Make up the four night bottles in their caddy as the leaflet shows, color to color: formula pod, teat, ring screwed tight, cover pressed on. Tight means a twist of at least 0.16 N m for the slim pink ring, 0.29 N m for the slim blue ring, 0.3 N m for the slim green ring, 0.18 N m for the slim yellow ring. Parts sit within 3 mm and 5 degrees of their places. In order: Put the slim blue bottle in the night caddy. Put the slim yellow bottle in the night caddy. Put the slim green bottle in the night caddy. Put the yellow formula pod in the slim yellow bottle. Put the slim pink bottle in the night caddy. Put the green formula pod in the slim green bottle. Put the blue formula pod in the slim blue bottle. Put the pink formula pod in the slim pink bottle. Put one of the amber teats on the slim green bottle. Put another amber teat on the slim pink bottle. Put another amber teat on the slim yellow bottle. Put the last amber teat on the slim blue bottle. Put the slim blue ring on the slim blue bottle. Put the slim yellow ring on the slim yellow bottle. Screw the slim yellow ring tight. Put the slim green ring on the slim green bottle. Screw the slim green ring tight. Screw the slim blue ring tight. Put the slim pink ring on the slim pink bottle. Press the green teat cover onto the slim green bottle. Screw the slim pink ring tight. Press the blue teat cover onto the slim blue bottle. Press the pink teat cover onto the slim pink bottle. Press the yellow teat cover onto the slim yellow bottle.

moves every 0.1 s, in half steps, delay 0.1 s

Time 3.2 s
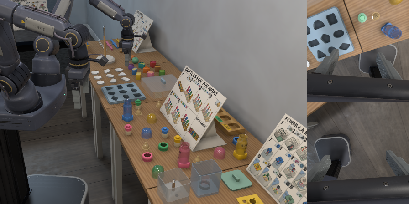C528 R440639514500600501494501400110e366563534 L469671679500600501492501400075e402570691

L503568419
L503568419500502498490
L501566419
L501560421
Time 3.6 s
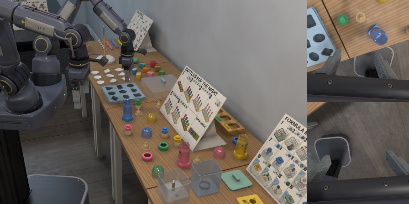C528 R440639514500600501494501400110e366563534 L470686662500600501492501400065e414575683

L500560428
L499558438
L500548460
L498536482
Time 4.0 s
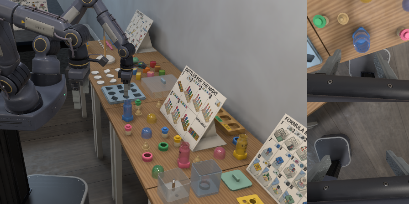C528 R440639514500600501494501400110e366563534 L470699647500600501491501400065e423581673

L498518496
L498506500
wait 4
L496498502
hold
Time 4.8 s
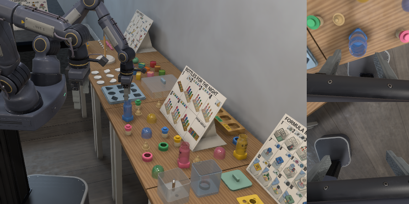C528 R440639514500600501494501400110e366563534 L470703646500600501492501400065e426584671

hold
hold
L500522502
L500548504
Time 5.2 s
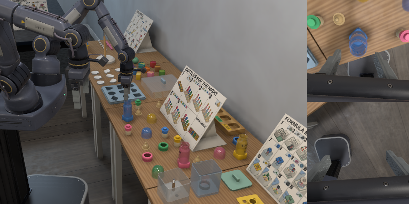C528 R440639514500600501494501400110e366563534 L470703646501600501492501400065e426584671

L500566504
L500568502
L498558500
L496542498
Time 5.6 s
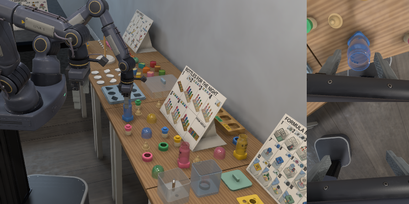C528 R440639514500600501494501400110e366563534 L470717646500600501491501400065e433591668

L496520498
L498506500
hold
L498498500498502500476
L498498500
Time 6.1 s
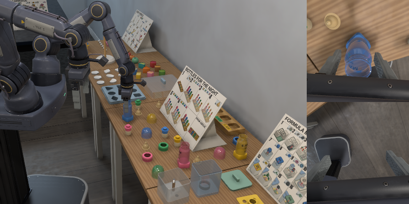C528 R440639514500600501494501400110e366563534 L470721646500600501492501400065e435595666

L498498502500500500500
hold
hold
hold
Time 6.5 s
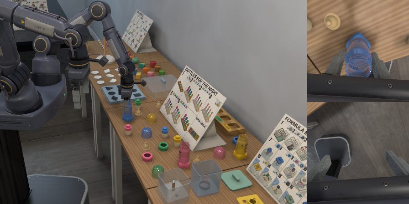C528 R440639514500600501494501400110e366563534 L470721646500600500491500400048e435595667

L498498500
L498490500500500500492
L498480500
L498460502
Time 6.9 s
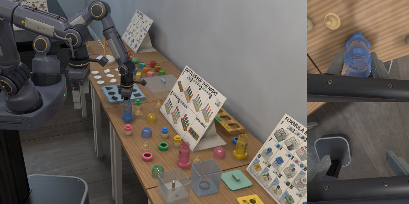C528 R440639514500600501494501400110e366563534 L470720646500600500491500400048e435595667

L500442504
L500442504
L498454502
L498474500
